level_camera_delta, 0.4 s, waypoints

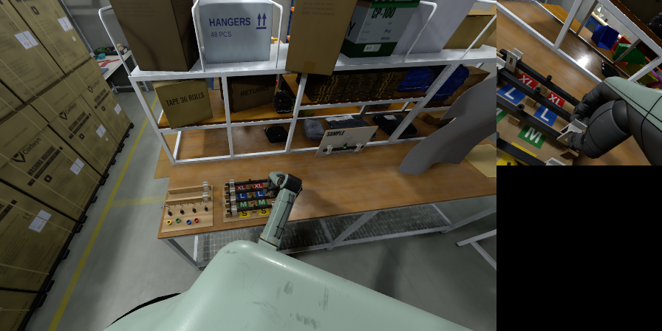R 133 782 513, -1 100 2, -11 -2 99, 17, tips 19 37 148, 31 72 150, 8 73 149, -13 51 67. Base. Head -69 49. Camera 911, 0 75 66, 100 0 0

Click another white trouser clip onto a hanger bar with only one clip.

R500505500500501500485t503527490i497486495m499488495r500499501 B500500500
